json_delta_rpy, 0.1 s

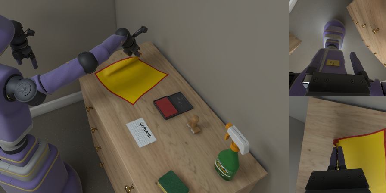R 513 -439 926, 45 -21 -87, -43 -90 0, 2. L 224 -35 988, 0 0 -100, 0 -100 0, 68. Camera -471 -773 1756, 65 19 -74, 30 -95 1

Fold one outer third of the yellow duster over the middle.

{"right": {"position": {"x": -3.9, "y": -9.4, "z": -9.8}, "rotation": {"roll": 0.1, "pitch": -0.5, "yaw": -1.0}, "grip": 0.01}}
